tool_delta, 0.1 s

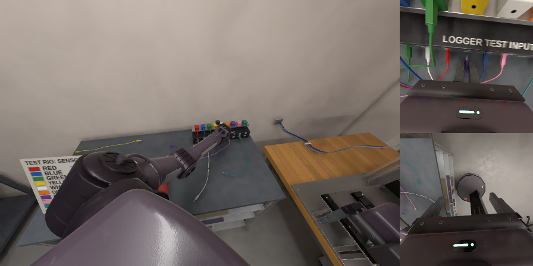R 298 346 12, 0 100 0, 24 0 -97, 110. L 125 725 628, -6 92 38, 99 0 16, 10. Base. Head 42 45. Camera 1584, 0 71 70, 100 0 0

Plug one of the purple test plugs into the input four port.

R500500500 L502499501500500500490 B500500500
